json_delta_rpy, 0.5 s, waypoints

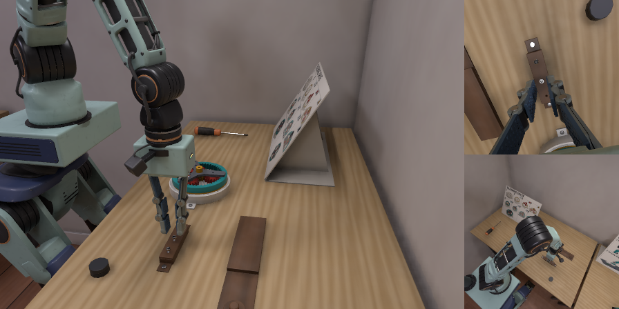R 375 -176 60, 0 0 -100, -100 -1 0, 20. Base. Camera 600 -701 466, -17 89 -42, 98 19 -1

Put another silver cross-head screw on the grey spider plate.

{"arm": {"position": {"x": 0.0, "y": 0.0, "z": -16.0}, "rotation": {"roll": -0.1, "pitch": 0.0, "yaw": 0.8}, "grip": 0.13}, "base": {"forward": -0.1, "left": 0.1, "turn_left": 0.0}}
